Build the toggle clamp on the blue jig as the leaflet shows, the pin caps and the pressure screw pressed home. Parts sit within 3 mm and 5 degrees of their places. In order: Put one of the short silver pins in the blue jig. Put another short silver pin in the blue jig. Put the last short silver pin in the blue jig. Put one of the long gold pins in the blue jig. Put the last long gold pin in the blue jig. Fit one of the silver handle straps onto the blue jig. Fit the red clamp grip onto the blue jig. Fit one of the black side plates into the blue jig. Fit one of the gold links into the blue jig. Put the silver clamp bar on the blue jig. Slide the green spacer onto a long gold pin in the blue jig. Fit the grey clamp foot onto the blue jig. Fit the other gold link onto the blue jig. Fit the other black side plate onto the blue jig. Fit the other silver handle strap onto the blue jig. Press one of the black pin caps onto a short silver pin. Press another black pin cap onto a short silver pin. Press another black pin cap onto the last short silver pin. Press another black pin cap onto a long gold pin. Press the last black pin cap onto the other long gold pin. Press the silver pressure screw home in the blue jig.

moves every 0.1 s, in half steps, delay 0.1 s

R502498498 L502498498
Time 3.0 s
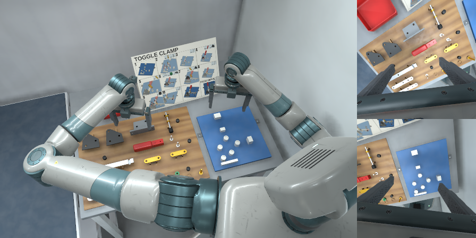C559 R547763420500600500599500487128e609726369 L449767402500600500599500487128e402700331

R500496500
R497486506502500502500
R490466519505502506500e495474516
R479440536509504511500e496454526
R471412553511504515500e495434537
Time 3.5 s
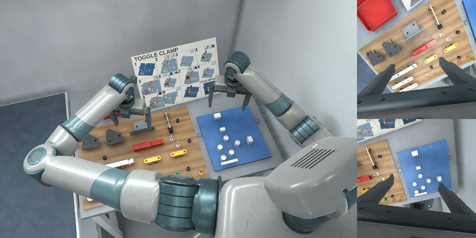C559 R547761421499600501599501487128e609725370 L449767402500600500599500487128e402700331

R460384564516504519500e494414545
R452358573518506524500e492398549
R445336575520506526500e492384549
R440318572521506530500e492374547
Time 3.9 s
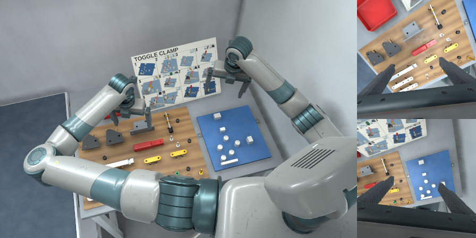C559 R541746431491599508598511485128e608713376 L449767402500600500599500487128e402700331

R436308564521506530500e490368541
R437304554519506532500e489368535
R438310542519504530500e488372527
R445324531517502529500e490386519
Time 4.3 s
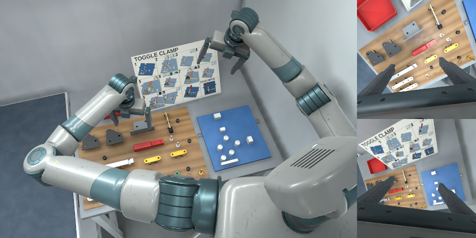C559 R531718442476595519595527483128e607693383 L449767402500600500599500487128e402700331

R452344520514502525500e489398513
R461372512512502521500e493422507
R472406505509500515500e490442505
R484442501
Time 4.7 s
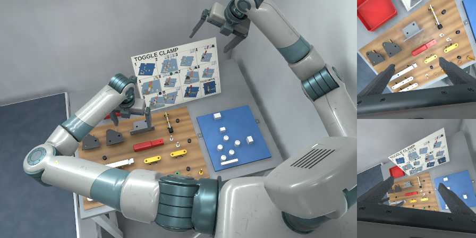C559 R523693447464589527590541485128e606677386 L449767402500600500599500487128e402700331

hold
L502496498
hold
hold
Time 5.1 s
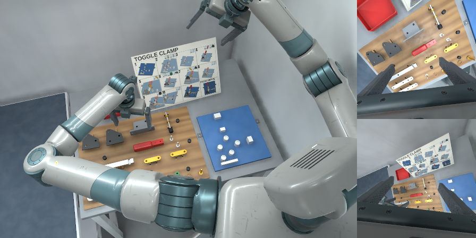C559 R521686448461587529588545486128e606673386 L449767402500600500599500487128e402701331

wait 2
R505498493
hold
R505496493
hold
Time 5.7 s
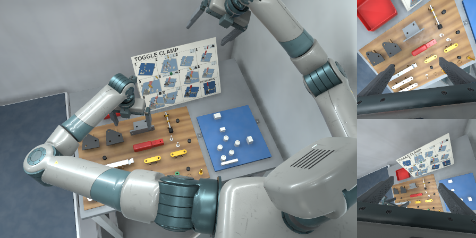C559 R521686447460587529588545486128e606673386 L449767402500600500599500487128e402700331

hold
hold
R504498496 L510504499500498500460
L520514502500494500460
L539530508500490500460
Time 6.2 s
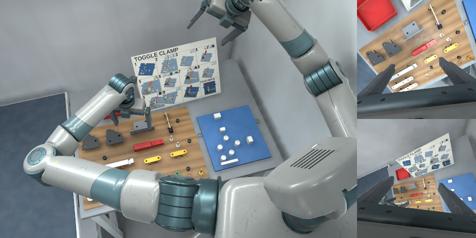C559 R521686447460587529588545486128e606673386 L449767402500600500599500487123e402701331

L558548515500484500460
L580566521500478500460
L597582525500472500473
L609592528502468502500
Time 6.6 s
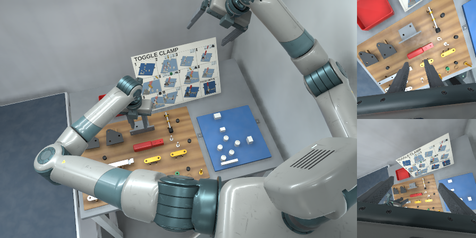C559 R521686447460587529588545486128e606673386 L457774404500600500600500495043e407709335

L613596530502468502500
L613598530502468502500
L609600528502468500500
L595598524502472500500
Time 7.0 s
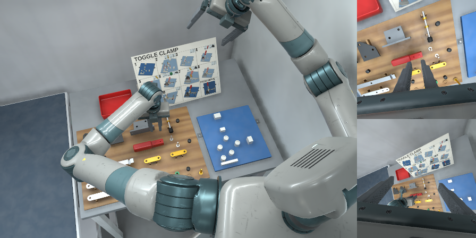C559 R521686447460587529588545486128e606673386 L473789408500600500599500512026e420725343

L576592517502478500500
L549576510
L526558504
L510534501
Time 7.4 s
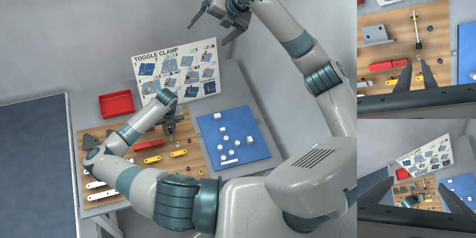C559 R521686447460587529588545486128e606673386 L486803412500600500597500525026e432736346

L504516500
hold
hold
hold
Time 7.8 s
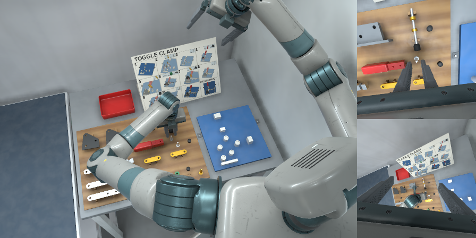C559 R521686447460587529588545486128e606673386 L487808412500600500597500525026e434738346

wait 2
L504496496
hold
L504496496
hold
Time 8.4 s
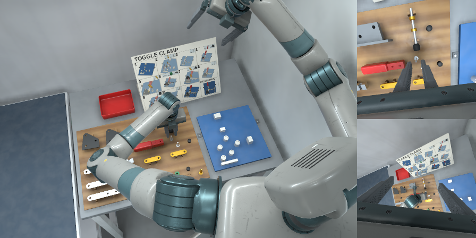C559 R521686447460587529588545486128e606673386 L487808412500600500597500525026e434738346

hold
L502506498
L500516500
L500530500
L500538502
L502540500
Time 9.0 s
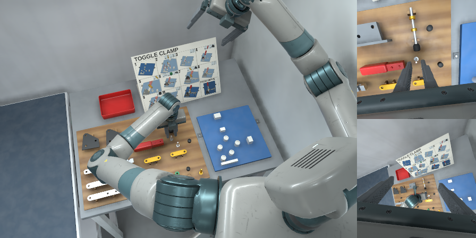C559 R521686447460587529588545486128e606673386 L487810412500600500597500525026e434739345

L500534500
L500522498
hold
hold
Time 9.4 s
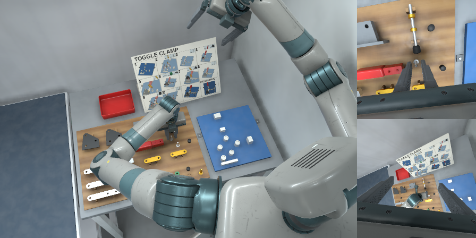C559 R521686447460587529588545486128e606673386 L487816413500600500597500525026e436741345

L502498498500500500474
hold
hold
hold
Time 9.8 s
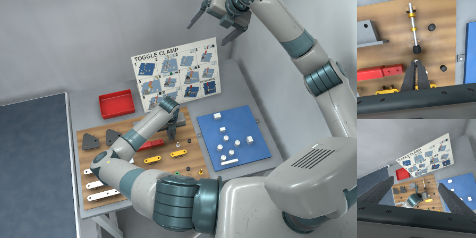C559 R521686447460587529588545486128e606673386 L487817412500600500597500525007e436741345

L502496498
L502486498
L502470498
L502442498
L508416497
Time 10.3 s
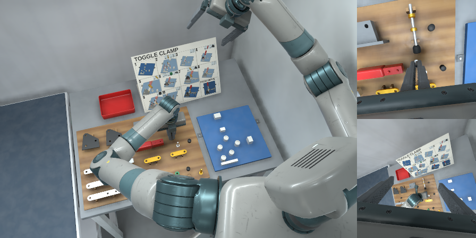C559 R521686447460587529588545486128e606673386 L487815413500600500597500525007e436740345

L532400495
L564398492
L599418489
L623444485
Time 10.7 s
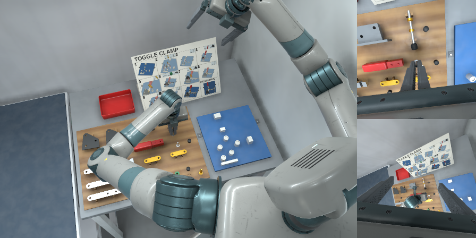C559 R521686447460587529588545486128e606673386 L491802412500600501597500525007e435738348

L639468483e591526552
L647482483e594516558
L649488482e592504564
L651490482e589492572
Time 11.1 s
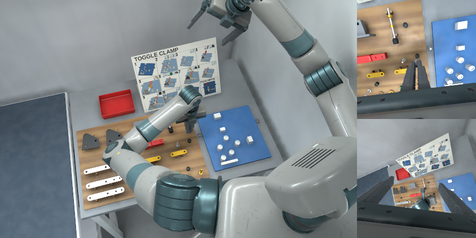C559 R521686447460587529588545486128e606673386 L511795410500600500597500525007e447741355

L651492482e597494568
L651492482e603490567
L651492482e608490560
L649492482e615494552
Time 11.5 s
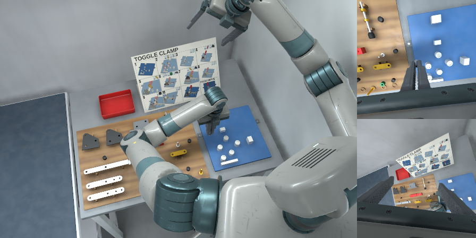C559 R521686447460587529588545486128e606673386 L534794408500600500597500525007e462740365

L645498481e618502537
L633508482e617508523
L605530486e593514508
L573554489e568518496
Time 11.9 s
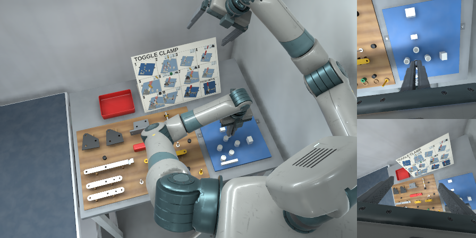C559 R521686447460587529588545486128e606673386 L556794405500600500597500525007e480740372

L541564492
L520562496
L508546497
L502530498
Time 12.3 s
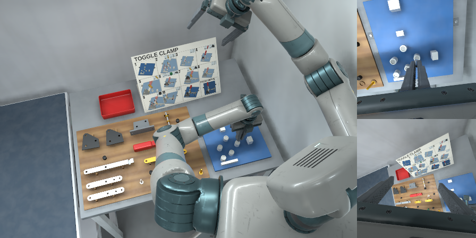C559 R521686447460587529588545486128e606673386 L566803404500600499597500525007e488743371

L502518498
L502510498
L502506498
hold
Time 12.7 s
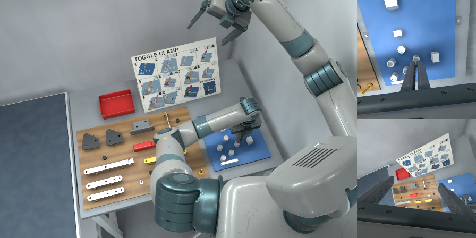C559 R521686447460587529588545486128e606673386 L566807404500600500597500525007e488745369

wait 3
L500498498
L500498500
L498500502
L500502502
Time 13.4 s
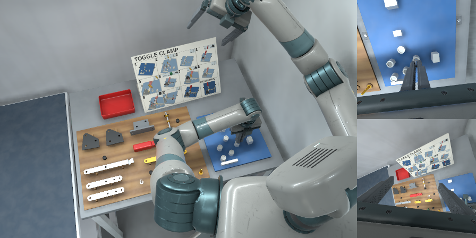C559 R521686447460587529588545486128e606673386 L566808404500600500597500525007e488745369

L500506500
L500510498
L502510498
L502508498
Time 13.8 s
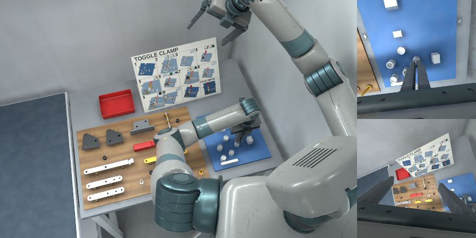C559 R521686447460587529588545486128e606673386 L566809404500600500597500525007e488745369

L502506498
hold
hold
hold
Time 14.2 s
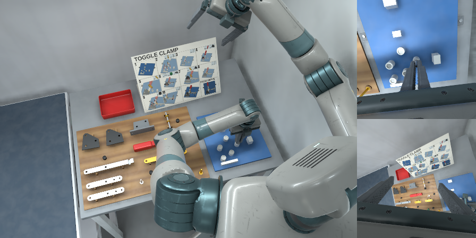C559 R521686447460587529588545486128e606673386 L566810404500600500597500525007e488745369

L500500498500498500514
hold
hold
hold
L502490498
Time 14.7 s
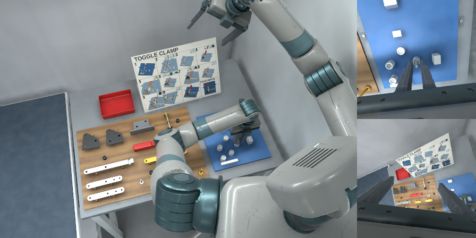C559 R521686447460587529588545486128e606673386 L566811404500600500597500526021e488745369

L502480498
L494460499
L478436498
L447430497
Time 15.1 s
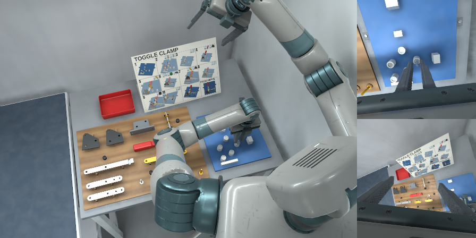C559 R521686447460587529588545486128e606673386 L565807404500600500597500526021e488745369

L409440494e416476506
L377464493500500502506
L359482495
L351496494
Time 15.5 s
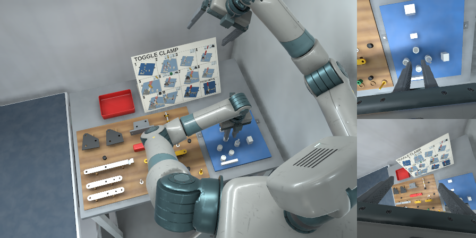C559 R521686447460587529588545486128e606673386 L551799404500600501597500526027e477742370

L349500494
L349504494
L349504494
L351506494
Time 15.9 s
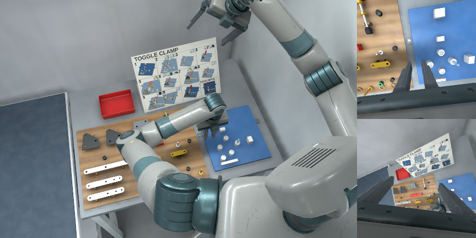C559 R521686447460587529588545486128e606673386 L528799404500600501597500526027e456739364

L349508494e383454448
L359516495
L375528495
L407536496
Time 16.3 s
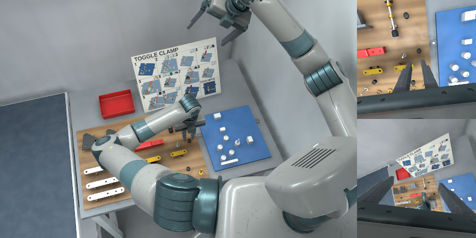C559 R521686447460587529588545486128e606673386 L505801404500600500597500526027e437733355

L445540495
L476532496
hold
hold
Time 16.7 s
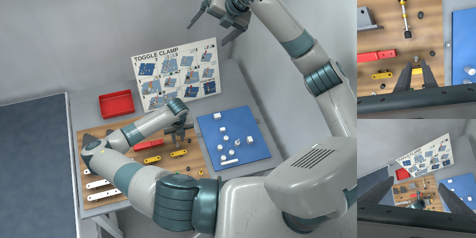C559 R521686447460587529588545486128e606673386 L495807404500600500597500526027e430731350

L502502498
hold
hold
hold
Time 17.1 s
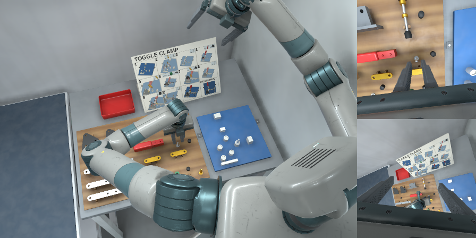C559 R521686447460587529588545486128e606673386 L495808404500600500597500526027e430731350

L502506500
L500518500
L500530502
L500540502
L502538502
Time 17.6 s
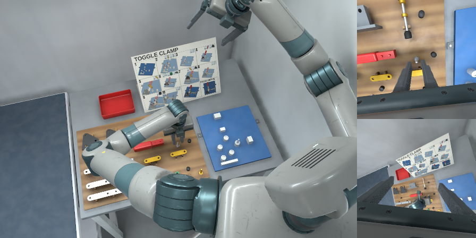C559 R521686447460587529588545486128e606673386 L495810404500600500597500526027e431732349

L502534500500500500500
L502520498
hold
hold
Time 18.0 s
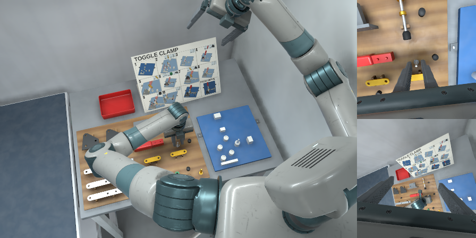C559 R521686447460587529588545486128e606673386 L495816404500600500597500526027e432734349

L500500498500500500474
hold
L502498498
hold
hold
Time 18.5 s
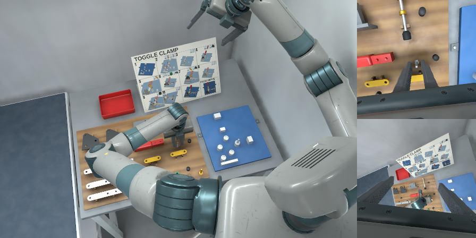C559 R521686447460587529588545486128e606673386 L495817404500600500597500526027e433734349

hold
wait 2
L500496498
L502484498
L502468498
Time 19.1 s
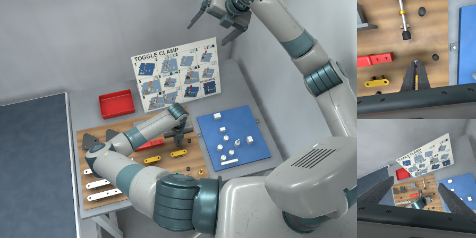C559 R521686447460587529588545486128e606673386 L495817404500600500597500526007e433734349

L504436498
L510410497
L538394495
L574398491
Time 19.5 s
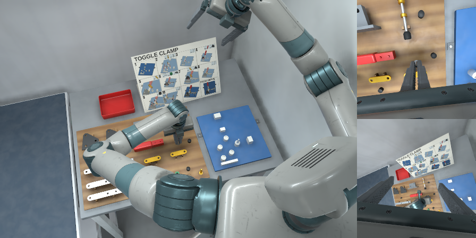C559 R521686447460587529588545486128e606673386 L495809404500600500597500526007e431732350

L611420488e564510558
L635446486e590524564
L651470482
L655482482
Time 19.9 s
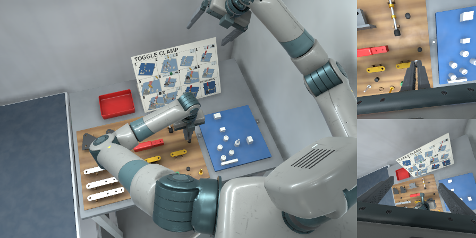C559 R521686447460587529588545486128e606673386 L509796403500600500597500526007e438732357

L655490482
L647500483
L623522485
L593544487
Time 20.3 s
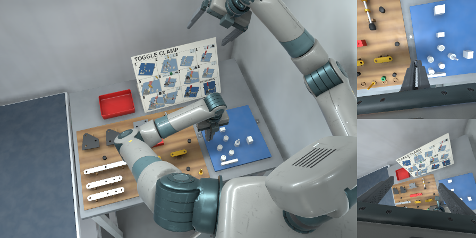C559 R521686447460587529588545486128e606673386 L533794400500600499597501526007e457739365

L557562491
L530566495502502498500
L512552497
L504534498
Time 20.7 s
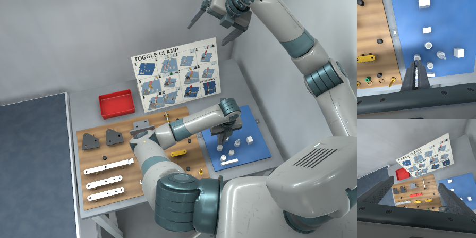C559 R521686447460587529588545486128e606673386 L544803399499600499597501526007e467743365

L502520498
L502512498
hold
hold
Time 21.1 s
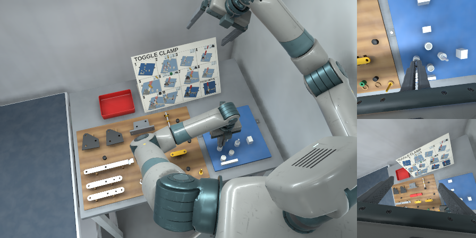C559 R521686447460587529588545486128e606673386 L544807399500600500597500525007e468745363

hold
hold
L502500498
L502502498
L502506498
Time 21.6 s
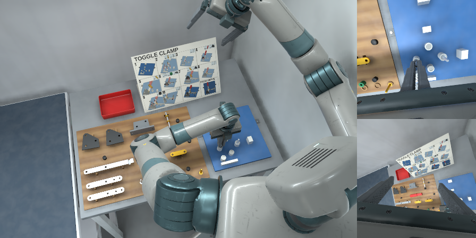C559 R521686447460587529588545486128e606673386 L545808399500600500597500525007e468745363

L502510498
L502510498
L502510498
hold
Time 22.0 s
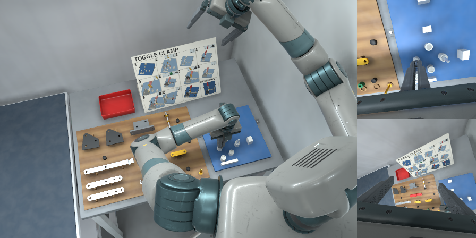C559 R521686447460587529588545486128e606673386 L545810399500600500597500525007e468746363

L502504498
hold
hold
L502500498500500500514
hold
